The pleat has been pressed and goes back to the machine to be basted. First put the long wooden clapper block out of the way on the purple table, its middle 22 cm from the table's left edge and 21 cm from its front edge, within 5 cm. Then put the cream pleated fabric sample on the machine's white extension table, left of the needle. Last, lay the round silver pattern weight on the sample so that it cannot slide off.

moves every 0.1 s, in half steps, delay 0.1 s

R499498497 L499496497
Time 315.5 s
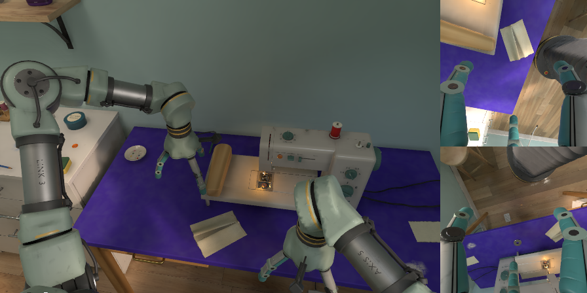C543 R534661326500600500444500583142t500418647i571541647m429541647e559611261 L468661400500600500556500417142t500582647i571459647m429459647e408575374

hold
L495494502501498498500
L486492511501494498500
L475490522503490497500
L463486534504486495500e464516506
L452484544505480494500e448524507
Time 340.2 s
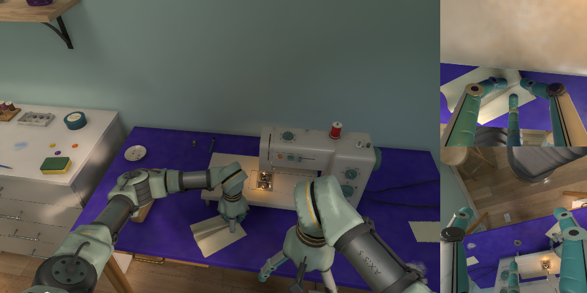C543 R534661326500600500444500583142t500418647i571541647m429541647e559611261 L499730403500600500591500542027t500521646i518490646m482489647e429671393

L498510495
L499496497
Lt500500501i500500501
hold
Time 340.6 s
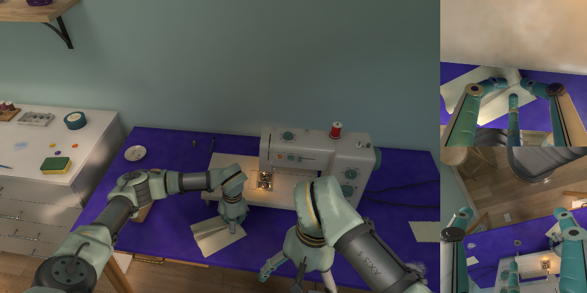C543 R534661326500600500444500583142t500418647i571541647m429541647e559611261 L499731402500600500591500542026t500521646i518490646m482489646e429671393

hold
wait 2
Lt500499500i499500500
Lt500494500i495503500m504502500
hold
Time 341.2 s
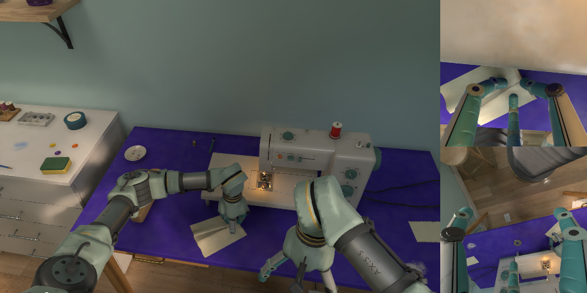C543 R534661326500600500444500583142t500418647i571541647m429541647e559611261 L499731402500600500591500542024t500520647i517490647m482490647e429671393

L499500497t500494500i495503500m504503500
Lt500494500i495503500m504503500
Lt500494500i495503500m504503500
L499498497t500494500i495503500m505502500
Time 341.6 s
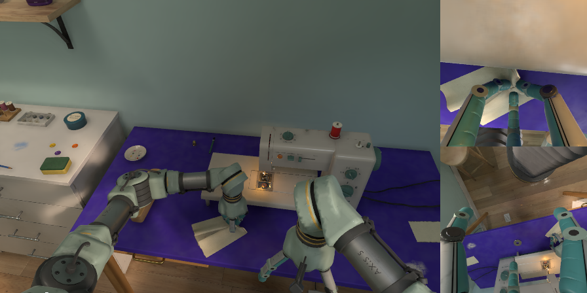C543 R534661326500600500444500583142t500418647i571541647m429541647e559611261 L499731402500600500591500542010t500512647i511494647m487493647e429671393

Lt500494500i495503500m505502500
Lt500494500i495503500m505503500
L499500497t500494499i494503499m505503499
Lt500496499i498501499m506504499
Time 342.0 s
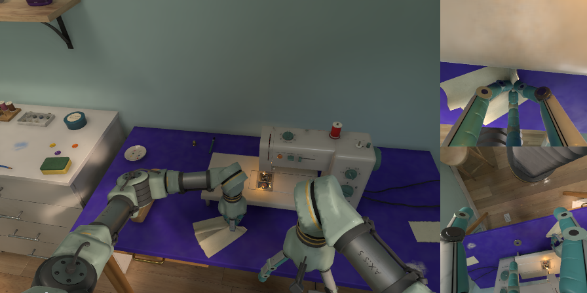C543 R534661326500600500444500583142t500418647i571541647m429541647e559611261 L499730402500600500591500542004t500508648i509495648m490494648e429671393

Lt500497498
Lt500490495i488507494m511506494
Lt500484491i480511488m518511488
Lt500480488i476514483m522514483
hold
L499492497t500480488
L497476497500496500500
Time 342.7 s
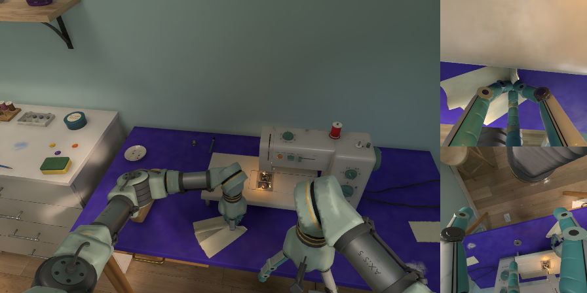C543 R534661326500600500444500583142t500418647i571541647m429541647e559611261 L499730402500600500591500542002t500507648i508495648m492494648e429671393

L494452495500492500500e497468512
L490422493501486498500e492450518
L484398491501484498500e487440520
L483382490501480498500e492440518
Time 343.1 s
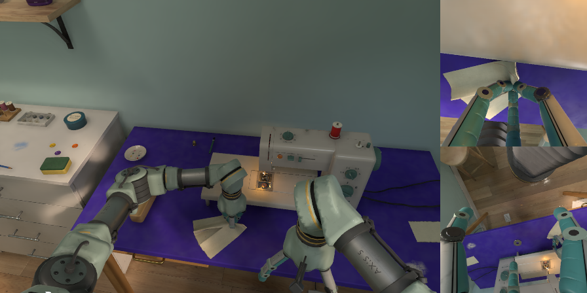C543 R534661326500600500444500583142t500418647i571541647m429541647e559611261 L498723402500600500589500546002t500507648i508495648m492494648e427664396

L483374490500480500500
L483372490500480500500
L482378492499482502500
L483398490499484502500
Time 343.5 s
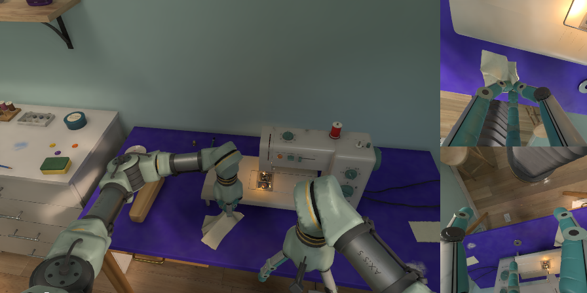C543 R534661326500600500444500583142t500418647i571541647m429541647e559611261 L495703401501600501583499556002t500507648i508495648m492494648e425654398

L486424492499488502500
L490456493500492500500
L495478496
hold
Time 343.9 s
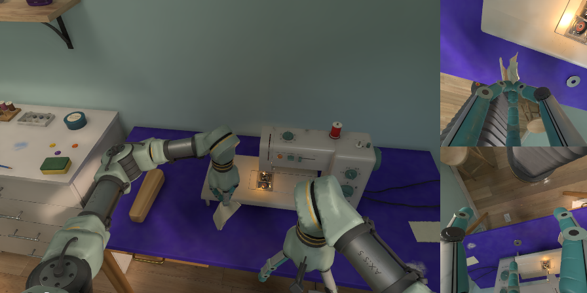C543 R534661326500600500444500583142t500418647i571541647m429541647e559611261 L493692400500600500579499561002t500507648i508495648m492494648e424649399

hold
hold
hold
hold
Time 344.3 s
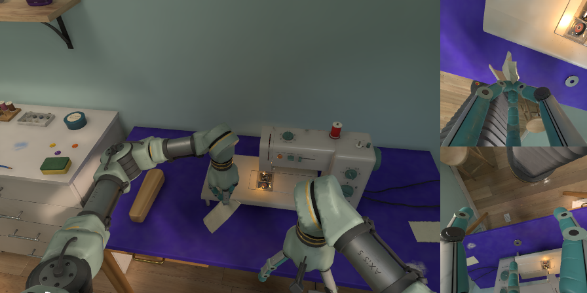C543 R534661326500600500444500583142t500418647i571541647m429541647e559611261 L493691400500600500579499561002t500507648i508495648m492494648e424649399

hold
hold
hold
hold
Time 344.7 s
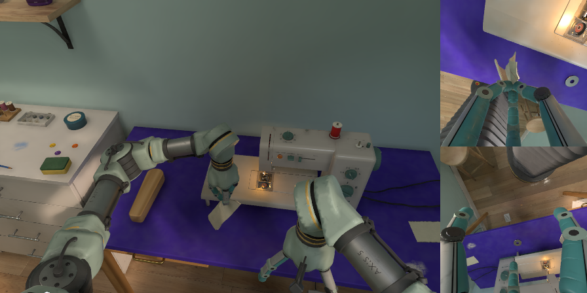C543 R534661326500600500444500583142t500418647i571541647m429541647e559611261 L493691400500600500579499561002t500507648i508495648m492494648e424649399

hold
hold
hold
hold
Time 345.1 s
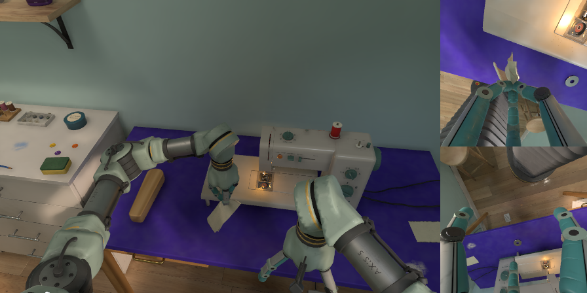C543 R534661326500600500444500583142t500418647i571541647m429541647e559611261 L493692400500600500579499561002t500507648i508495648m492494648e424649399

hold
hold
hold
hold
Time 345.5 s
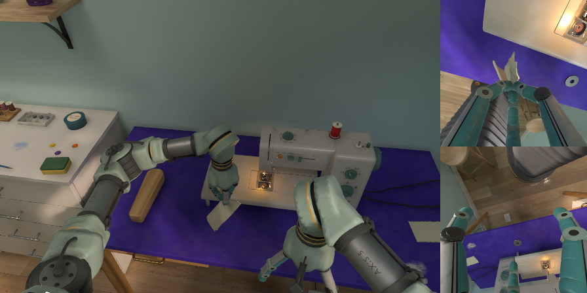C543 R534661326500600500444500583142t500418647i571541647m429541647e559611261 L493692400500600500579499561002t500507648i508495648m492494648e424649399

hold
hold
hold
hold
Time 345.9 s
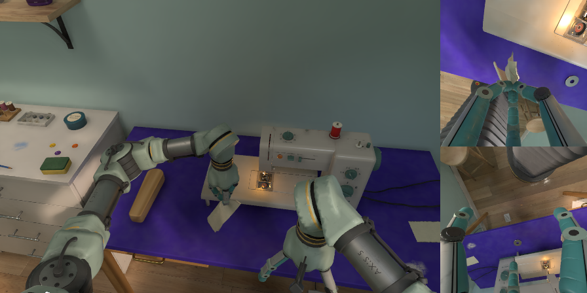C543 R534661326500600500444500583142t500418647i571541647m429541647e559611261 L493692400500600500579499561002t500507648i508495648m492494648e424649399

hold
hold
hold
hold
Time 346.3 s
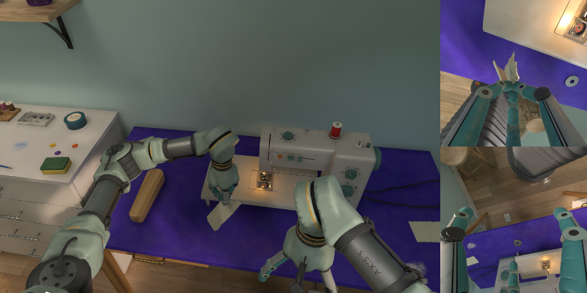C543 R534661326500600500444500583142t500418647i571541647m429541647e559611261 L493692400500600500579499561002t500507648i508495648m492494648e424649399

L500488515500490500500
L500478535500480500500
L502466560500466500500e512466503
L502458578500458500500e516460503
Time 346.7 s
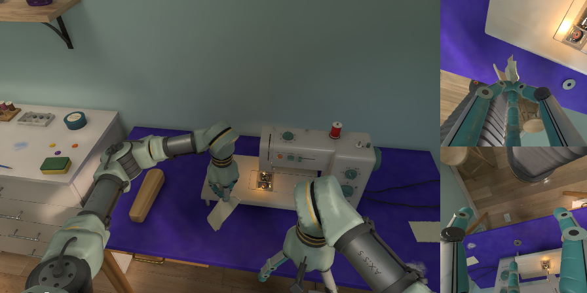C543 R534661326500600500444500583142t500418647i571541647m429541647e559611261 L493689405500600500573500568001t500507648i508495648m492494648e425647399

L504456589502452501500e523456502
L503456591502448501500e530458501
L503460591502448501500m521514484e533458500
L503464591501448498500
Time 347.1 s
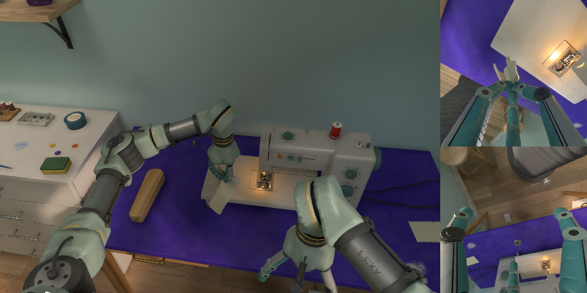C543 R534661326500600500444500583142t500418647i571541647m429541647e559611261 L494683420500600500552500585001t500507648i508495648m492494648e428639399

L503474587501450498500
Re499502502 L505488581503452499500e549478494
L506512579508464497500
L510536581514478493500
